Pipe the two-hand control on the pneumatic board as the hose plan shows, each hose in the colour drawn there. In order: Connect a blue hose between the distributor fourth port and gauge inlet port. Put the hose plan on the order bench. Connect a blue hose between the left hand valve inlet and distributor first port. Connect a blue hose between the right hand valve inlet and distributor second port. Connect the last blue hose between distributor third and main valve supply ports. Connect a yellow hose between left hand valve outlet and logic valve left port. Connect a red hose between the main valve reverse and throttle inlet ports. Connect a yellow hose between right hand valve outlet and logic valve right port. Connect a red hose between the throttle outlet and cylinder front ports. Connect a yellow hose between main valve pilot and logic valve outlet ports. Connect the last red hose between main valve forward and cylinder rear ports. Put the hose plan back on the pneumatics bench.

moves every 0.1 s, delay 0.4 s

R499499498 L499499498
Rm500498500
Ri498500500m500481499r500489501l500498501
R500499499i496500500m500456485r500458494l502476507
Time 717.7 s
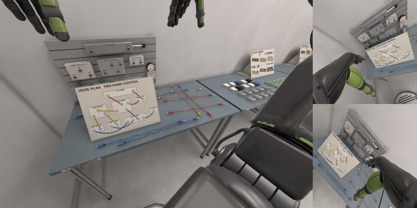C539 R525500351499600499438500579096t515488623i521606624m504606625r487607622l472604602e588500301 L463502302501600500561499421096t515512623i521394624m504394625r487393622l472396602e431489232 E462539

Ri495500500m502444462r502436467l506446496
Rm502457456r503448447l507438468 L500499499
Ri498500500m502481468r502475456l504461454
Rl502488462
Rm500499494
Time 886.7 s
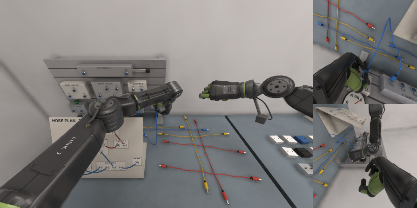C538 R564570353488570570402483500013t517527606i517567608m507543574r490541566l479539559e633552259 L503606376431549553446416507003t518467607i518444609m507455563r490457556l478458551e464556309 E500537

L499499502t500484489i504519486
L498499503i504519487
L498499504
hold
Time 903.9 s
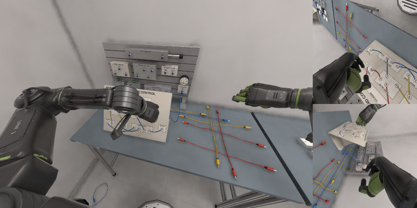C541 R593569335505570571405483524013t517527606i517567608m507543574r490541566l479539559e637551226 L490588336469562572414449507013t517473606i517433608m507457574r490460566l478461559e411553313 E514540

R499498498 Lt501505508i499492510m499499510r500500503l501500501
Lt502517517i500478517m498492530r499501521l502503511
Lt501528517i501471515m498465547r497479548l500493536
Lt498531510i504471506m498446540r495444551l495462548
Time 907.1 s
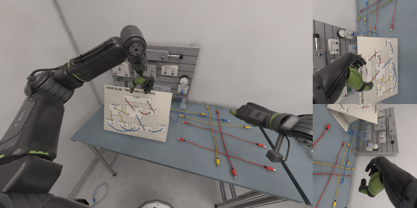C541 R601589330542572555427491568013t517527606i517567608m507543574r490541566l479539559e637554223 L484567353449585511424462448061t515491624i521416625m504414625r488415621l472414609e422542318 E514540

R503512497499509498500 L492510522495485496500t500492500i500505500m500502500
R503511497499509498500 L492509522495485496500t500503500i500499500m500501500
R503511496499509499500 L492508521495485496500
R503512496499509499500 L492508520495485496500i500497500
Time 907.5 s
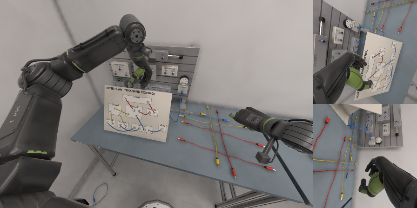C541 R604595328550573546438493578013t517527606i517567608m507543574r490541566l479539559e637554225 L482562359455589491437461433050t515485624i521421625m504420625r488419621l472418609e424536318 E514540

R504511496499509498500 L492508520496485496500t500502500
R503511497498509498500 L492509521496485496500
R503511497498509499500 L493509521495485496500
R503512497499509499500 L493509520495485496500
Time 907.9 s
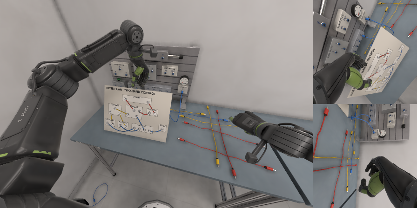C541 R605600327557572539448495585013t517527606i517567608m507543574r490541566l479539559e637556228 L479566367463590477449459425045t515482624i521423625m504421625r488420621l472418609e427538319 E514540

R504510497500509499500 L493508518496487496500
R503508497500507499500 L493507515497488497500
R502506497499505499500 L494505511497491498500
R501504498499504499500 L496503507498494498500
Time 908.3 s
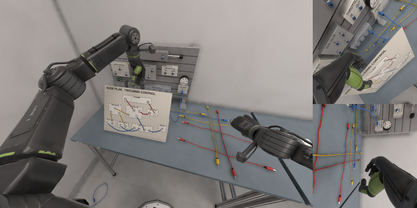C541 R608606325563572528461498592013t517527606i517567608m507543574r490541566l479539559e636558233 L477571377477589461466455417050t515486624i521421625m504421625r488420621l472418609e432540321 E514540

hold
hold
hold
hold
